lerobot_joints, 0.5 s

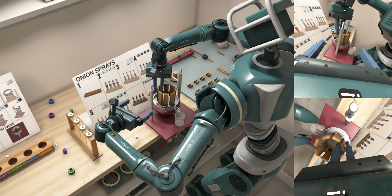R joints 98 -17 -91 63 -75 85 -57, 394 196 162, -10 13 -99, 69 72 3, 16. L joints 132 113 -131 104 -28 80 -85, 327 362 203, 25 -95 -21, -97 -25 0, 109. Torso joints 397. Base. Camera -398 887 1057, 58 -46 -67, -64 -77 -3
{"right_j1.pos": 97.7, "right_j2.pos": -16.6, "right_j3.pos": -90.7, "right_j4.pos": 62.6, "right_j5.pos": -75.2, "right_j6.pos": 84.6, "right_j7.pos": -57.5, "right_grip.pos": 15, "left_j1.pos": 132.1, "left_j2.pos": 113.4, "left_j3.pos": -131.1, "left_j4.pos": 104.0, "left_j5.pos": -27.8, "left_j6.pos": 80.1, "left_j7.pos": -85.5, "left_grip.pos": 99, "t1.pos": 396.8, "forward.pos": 0.0, "left.pos": 0.0, "turn_left.pos": 0.0}

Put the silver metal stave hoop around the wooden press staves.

{"right_j1.pos": 101.0, "right_j2.pos": -16.3, "right_j3.pos": -88.9, "right_j4.pos": 62.5, "right_j5.pos": -74.0, "right_j6.pos": 87.6, "right_j7.pos": -56.6, "right_grip.pos": 19, "left_j1.pos": 132.1, "left_j2.pos": 113.4, "left_j3.pos": -131.1, "left_j4.pos": 104.0, "left_j5.pos": -27.8, "left_j6.pos": 80.1, "left_j7.pos": -85.4, "left_grip.pos": 99, "t1.pos": 396.8, "forward.pos": 0.0, "left.pos": 0.0, "turn_left.pos": 0.0}
